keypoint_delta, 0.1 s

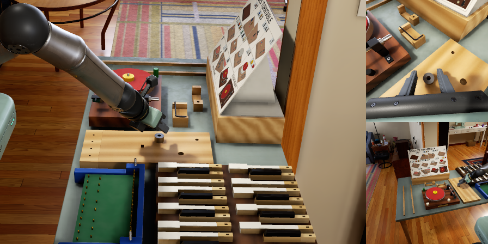R -32 837 1374, 42 71 56, 80 -1 -59, 42. Base. Camera 1673, 2 51 86, 100 -5 0

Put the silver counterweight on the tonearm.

R499509499502498500501498499 B500500500
